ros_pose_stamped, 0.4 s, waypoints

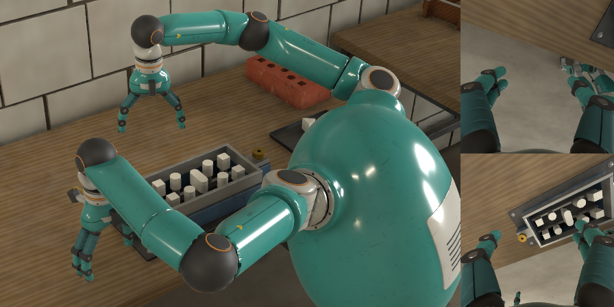R 488 96 1086, 0 0 -100, -73 -68 0, 120, tips 0 -69 145, 12 68 146, -12 68 147. L 347 459 1029, -1 0 -100, -15 -99 0, 99, tips 0 59 145, 12 -57 147, -12 -57 147. Base. Camera -391 1312 2059, 39 -72 -58, -87 -49 2
right_pose: {position: {x: 0.4883, y: 0.0959, z: 1.0862}, orientation: {x: -0.917, y: 0.399, z: -0.002, w: 0.001}}
right_gripper: {position: 0.1197}
right_thumb: {thumb_x: 0.0000, thumb_y: -0.0691, thumb_z: 0.1452}
right_index: {index_x: 0.0115, index_y: 0.0677, index_z: 0.1464}
right_middle: {middle_x: -0.0115, middle_y: 0.0677, middle_z: 0.1468}
left_pose: {position: {x: 0.3469, y: 0.4593, z: 1.0294}, orientation: {x: 0.997, y: -0.077, z: -0.003, w: 0.002}}
left_gripper: {position: 0.0989}
left_thumb: {thumb_x: 0.0000, thumb_y: 0.0586, thumb_z: 0.1453}
left_index: {index_x: 0.0115, index_y: -0.0574, index_z: 0.1469}
left_middle: {middle_x: -0.0115, middle_y: -0.0574, middle_z: 0.1470}
base: {forward: 0.0000, left: 0.0000, turn_left: 0.000}

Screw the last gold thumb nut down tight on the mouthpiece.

right_pose: {position: {x: 0.5103, y: -0.0688, z: 1.0996}, orientation: {x: -0.978, y: 0.210, z: -0.001, w: -0.002}}
right_gripper: {position: 0.1198}
right_thumb: {thumb_x: 0.0000, thumb_y: -0.0694, thumb_z: 0.1451}
right_index: {index_x: 0.0115, index_y: 0.0676, index_z: 0.1471}
right_middle: {middle_x: -0.0115, middle_y: 0.0678, middle_z: 0.1468}
left_pose: {position: {x: 0.3465, y: 0.4590, z: 1.0291}, orientation: {x: 0.997, y: -0.077, z: -0.003, w: 0.001}}
left_gripper: {position: 0.0995}
left_thumb: {thumb_x: 0.0000, thumb_y: 0.0589, thumb_z: 0.1452}
left_index: {index_x: 0.0115, index_y: -0.0571, index_z: 0.1467}
left_middle: {middle_x: -0.0115, middle_y: -0.0571, middle_z: 0.1468}
